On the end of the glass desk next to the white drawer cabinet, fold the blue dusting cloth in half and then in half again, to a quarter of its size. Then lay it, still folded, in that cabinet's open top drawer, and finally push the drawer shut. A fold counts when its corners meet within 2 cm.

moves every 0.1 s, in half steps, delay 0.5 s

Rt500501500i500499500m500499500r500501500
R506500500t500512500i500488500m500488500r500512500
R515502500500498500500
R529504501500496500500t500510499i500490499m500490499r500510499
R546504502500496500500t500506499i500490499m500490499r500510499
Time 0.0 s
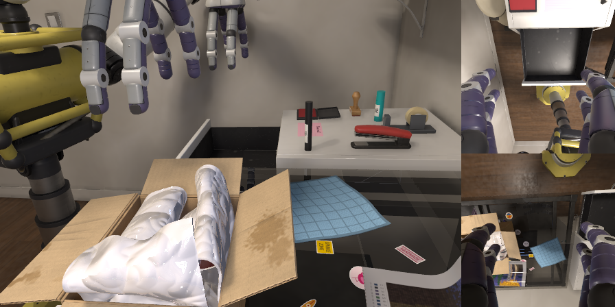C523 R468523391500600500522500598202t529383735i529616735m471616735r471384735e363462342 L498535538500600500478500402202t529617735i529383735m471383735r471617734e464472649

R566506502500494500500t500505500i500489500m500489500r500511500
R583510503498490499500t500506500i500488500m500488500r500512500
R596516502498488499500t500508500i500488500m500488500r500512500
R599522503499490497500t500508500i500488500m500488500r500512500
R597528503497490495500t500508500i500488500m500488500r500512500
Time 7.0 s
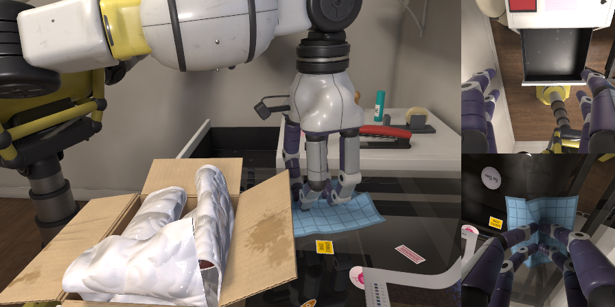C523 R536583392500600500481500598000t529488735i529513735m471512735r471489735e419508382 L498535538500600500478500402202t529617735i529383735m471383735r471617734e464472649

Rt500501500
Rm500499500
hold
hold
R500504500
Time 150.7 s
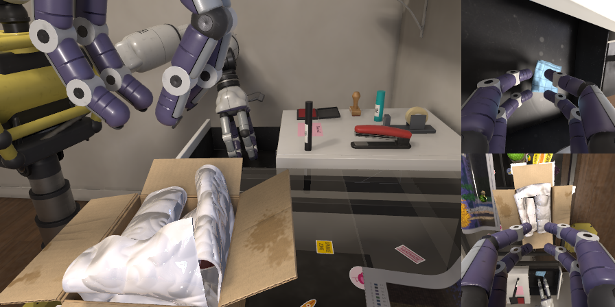C523 R479519338500600500402500518028t530473735i529527734m471527734r471473735e368475335 L504613514515591462483464408028t529526735i529473734m471473734r471527734e477512659

L471506472520502508500
L477508478517500507500
L485504487511500505500
L490502491505502504500
L495500496
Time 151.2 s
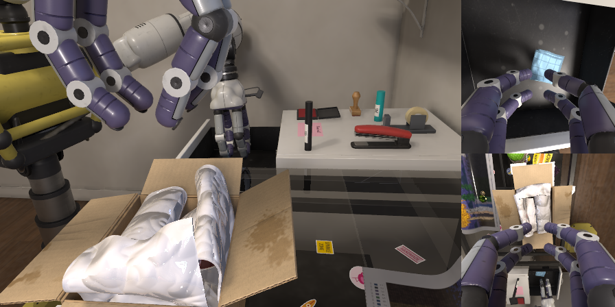C523 R479519338500600500402500518028t530473735i529527734m471527734r471473735e368475335 L496609509505599489482490402028t529527735i529473734m471473734r471527734e488497630

hold
L500500500
hold
Lt500495500i500505500m500505500r500496500
L501502509
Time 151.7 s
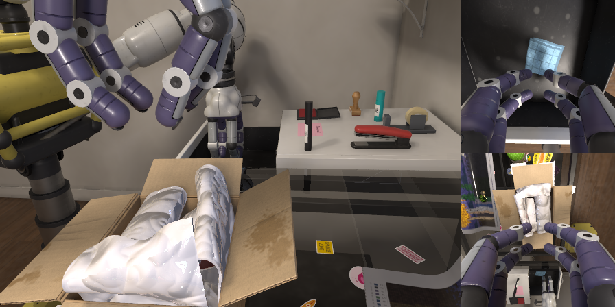C523 R479518338500600500402500518028t530473735i529527734m471527734r471473735e368475335 L491610505500600500481500402028t529527735i529473734m471473734r471527734e491495619

L504504520497500501500t500495500i500505500m500505500r500496500e493504529
L510510541493498502500t500496500i500505500m500504500r500496500e486516559
L516514557491498501500m500503500r500496500e478524583
L517516568489500503500t500498499i500502499m500503499r500498499
R500500500 L517516574489500503500t500500499i500501500m500501500r500498500
L516516572491500503500t500501500
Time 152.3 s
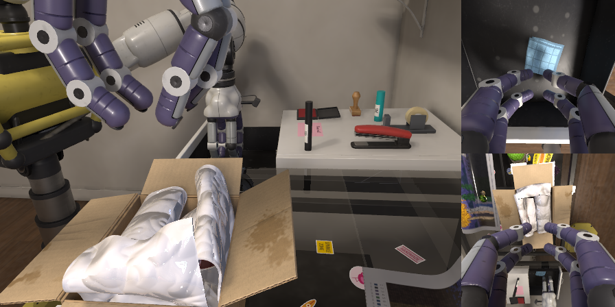C523 R479519338500600500402500518028t530473735i529527734m471527734r471473735e368475335 L491610506500600500481500402019t529522735i529477734m471477734r471524734e491495622

L515516561493500502500t500500501
L512512543496500501500e474522551
L506508527
L503502511
L501500503502500501500
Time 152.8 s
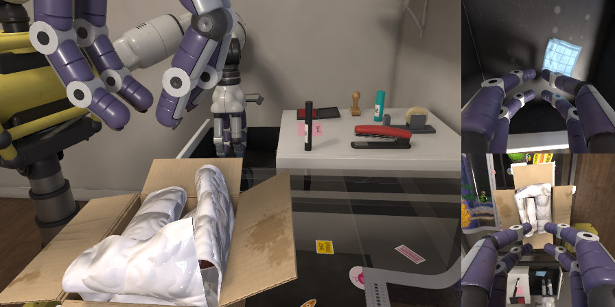C523 R479518338501600500402501518028t530473735i529527734m471527734r471473735e368475335 L495614523498599490482490402012t529519734i529481734m471481734r471520734e482506649

L500500500
hold
Lt500494499i500505500m500505500r500496500
L499492497501500498500
L497484495t500495500i500505500m500505500r500496500
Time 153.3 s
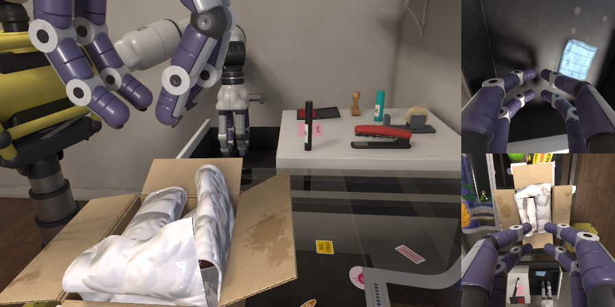C523 R479518338500600500402500518028t530473735i529527734m471527734r471473735e368475335 L497616531497599486482486403011t529518735i529481734m471481734r471519734e478510657

L496470492503500497500t500496500i500505500m500505500r500496500
L493456489506498495500t500496500i500505500m500505500r500496500
L490438484506498494500m500504500r500496500e502456473
L489424480509500492500t500499500i500502499m500501500r500499500e502442465
L484412476511500491500t500496498i500506497m500505498r500496498e505438456
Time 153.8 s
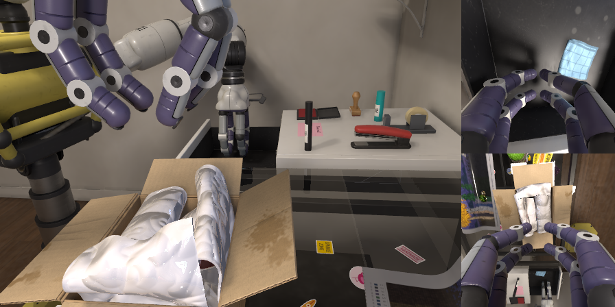C523 R479518338500600500402500518028t530473735i529527734m471527734r471473735e368475335 L497615531498599486482486403002t529513734i529486734m471485734r471516734e478509657

L478408470511500491500e503430449
L463412465511500491500i500506498e501426442
L447424461509500492500t500497499r500496499e499428437
L432442456506500495500
L419456452503500497500i500505498
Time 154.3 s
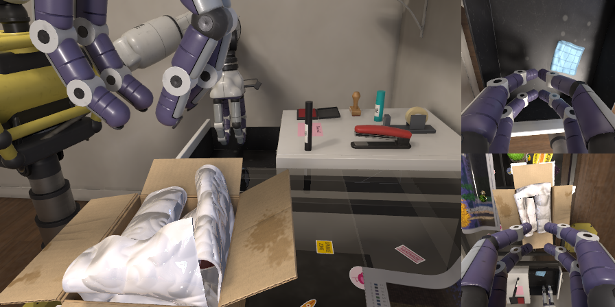C523 R479518338500600500402500518028t530473735i529527734m471527734r471473735e368475335 L495599528504600491482492402000t529511735i529488735m471489735r471513735e478497650

L412470452501502498500
L408480453498502499500e493448441
L407484455498500499500t500497498m500504498r500497498
L406484452
L408492453497502501500t500498498i500504498
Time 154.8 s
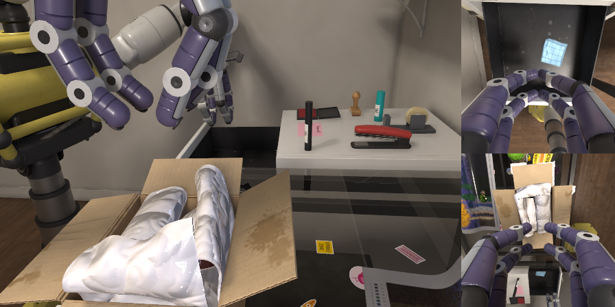C523 R479518338500600500402500518028t530473735i529527734m471527734r471473735e368475335 L481578518513599498483500402000t529511735i529489735m471490735r471512734e478479634

L411506456497502501500t500498499m500503499e490458426
L420536461497502501500
L438566470r500497499
L463590484e523518440
L483598495e526530456
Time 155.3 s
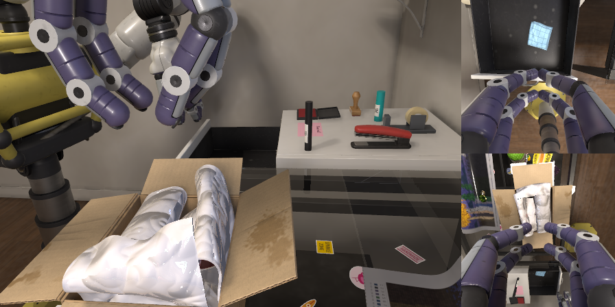C523 R479518338500600500402500518028t530473735i529527734m471527734r471473735e368475335 L457573505517598498483501402000t529511734i529489735m471490734r471512734e475464614

L492592500
L497586501
L506568500i500503499
L515548498497500501500t500498499
L528524496e510516507
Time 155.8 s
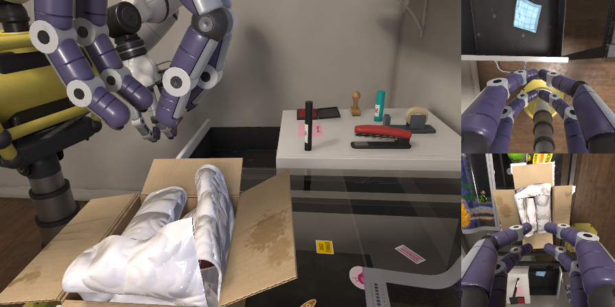C523 R479519338500600500402500518028t530473735i529527734m471527734r471473735e368475335 L440588497519598499482502402000t529511734i529489734m471490734r471512734e477461592

L538510493
L547502491499500497500
L550502493497500495500
L564504488497500491500t500490495i500514493m500514493r500486494e502504513
L573504487498500487500t500481491i500526486m500526486r500474487e500500506
